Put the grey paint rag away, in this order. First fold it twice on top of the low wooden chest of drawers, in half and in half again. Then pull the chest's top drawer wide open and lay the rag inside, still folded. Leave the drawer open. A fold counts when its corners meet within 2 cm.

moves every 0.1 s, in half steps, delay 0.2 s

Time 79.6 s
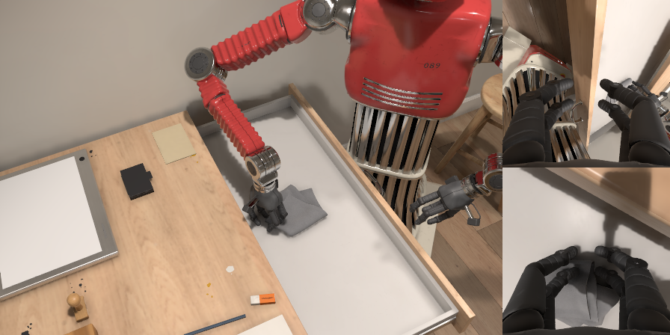C550 R504813462503599488422510561022t519481646i518519646m482521646r482482645e463728537 L609790449442581506422447466039t519527646i518473646m482472646r482528646e714702433

R509504495t500506500i500495500m500495500r500503501
R509502495i500495500m500495500r500502501
Rt500505500i500495500r500502502
Rt500505500i500495500m500495500r500501502
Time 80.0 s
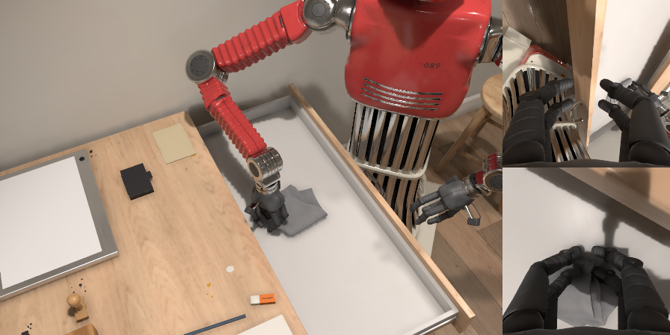C550 R505813461503599488422509561012t519487647i518515647m482518646r482488645e464729536 L609790449442581506422447466039t519527646i518473646m482472646r482528646e714702433

Rt500505500i500495500m500495500r500502502
Rt500505500i500495500m500494500r500503501
R500494503t500505500i500495500m500493500r500504501
R498482507t500506500i500494500m500497499r500499500
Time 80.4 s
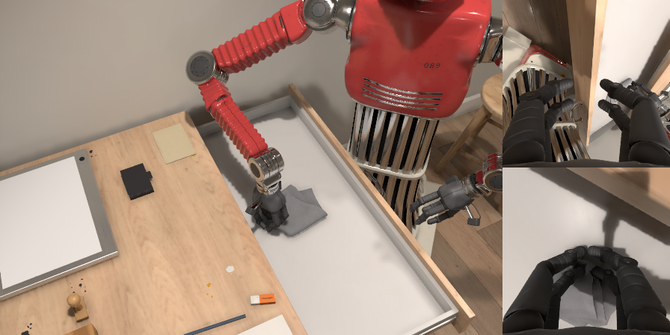C550 R505812461503599488422510561001t519493647i518509647m482516647r482491646e464729535 L609790449442581506422447466039t519527646i518473646m482472646r482528646e714702433

R496476514500504500500i500493499
R494476521500508500500t500504498i500495498m500495498r500504499
R491484529499512498500t500512493i500482491m500483493r500517493
R489490536497514497500t500522487i500469481m500470485r500529484
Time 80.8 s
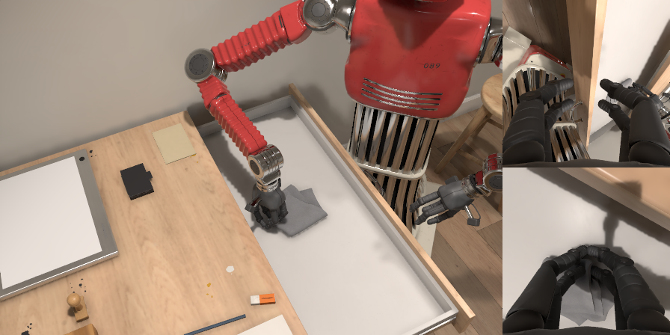C550 R505810462503599488422510562000t519496648i518508649m482513647r482491647e463727537 L609790449442581506422447466039t519527646i518473646m482472646r482528646e714702433

R488496539497516497500t499530480i500458469m500460473r500539472
R490496538496516498500
R490498538497516497500i500459469
R491496536497516497500
